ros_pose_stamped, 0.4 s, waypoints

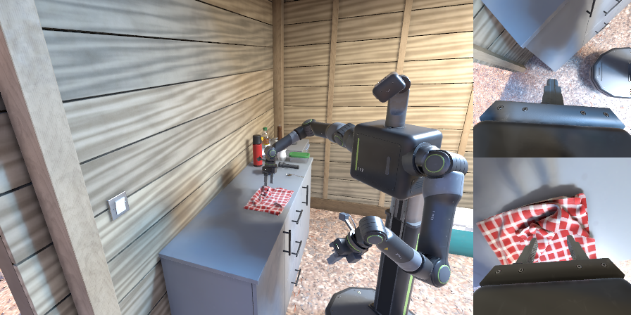R 318 -624 86, 9 3 -100, -86 -50 -10, 60. L 498 175 160, 25 -49 -83, -96 1 -29, 0. Camera 1047 769 830, -33 -88 -34, -93 37 -6
right_pose: {position: {x: 0.3178, y: -0.6238, z: 0.0857}, orientation: {x: -0.866, y: 0.498, z: -0.034, w: 0.035}}
right_gripper: {position: 0.0598}
left_pose: {position: {x: 0.4976, y: 0.1748, z: 0.1600}, orientation: {x: 0.646, y: -0.707, z: 0.278, w: 0.079}}
left_gripper: {position: 0.0000}

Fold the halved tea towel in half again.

right_pose: {position: {x: 0.3242, y: -0.6537, z: 0.0605}, orientation: {x: -0.850, y: 0.526, z: 0.020, w: 0.025}}
right_gripper: {position: 0.0378}
left_pose: {position: {x: 0.4976, y: 0.1747, z: 0.1600}, orientation: {x: 0.646, y: -0.706, z: 0.278, w: 0.079}}
